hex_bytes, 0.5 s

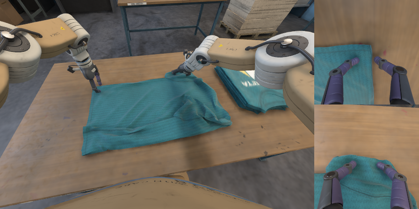R 142 463 568, -10 79 61, 99 0 16, 50, tips 0 -34 146, 0 33 147. L -314 461 451, 0 100 4, -16 -4 99, 36, tips 0 26 146, 0 -26 146. Base. Head 0 54. Camera 481, 0 81 58, 100 0 0

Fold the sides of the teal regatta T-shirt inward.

8008008008008008009A280080C8008007FD7F17FC7FD837800800800B7E800800800800800800800800800800800
